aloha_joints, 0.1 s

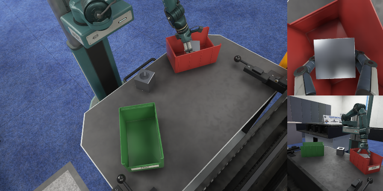R joints 6 -73 61 102 72 -11 43, 395 340 76, 30 24 -92, 64 -77 1, 70, tips 0 -43 122, 10 41 123, -10 42 123. Torso joints 787. Camera 887 -307 836, -49 30 -82, 66 75 -11
[0.107, -1.279, 1.066, 1.776, 1.261, -0.195, 0.754, 0.66, 0.000, -0.043, 0.122, 0.010, 0.041, 0.123, -0.010, 0.042, 0.123, 0.787]

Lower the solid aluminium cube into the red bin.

[0.150, -1.327, 1.124, 1.721, 1.234, -0.197, 0.785, 0.52, 0.000, -0.009, 0.116, 0.010, 0.011, 0.118, -0.010, 0.012, 0.119, 0.788]
